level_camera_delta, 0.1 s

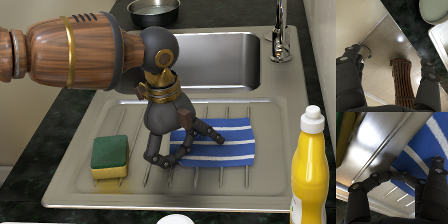R -41 601 825, 6 100 6, 77 -8 64, 0, tips 0 -12 129, 23 90 139, 0 3 131, -23 92 138. L -317 393 1571, 0 100 0, 60 0 -80, 126, tips 0 76 145, 23 -74 147, 0 -74 147, -23 -74 147. Camera 603, -5 51 86, 100 10 0

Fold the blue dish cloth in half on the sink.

R500500500t500505498i500500500m500491494r500495503 L500500500
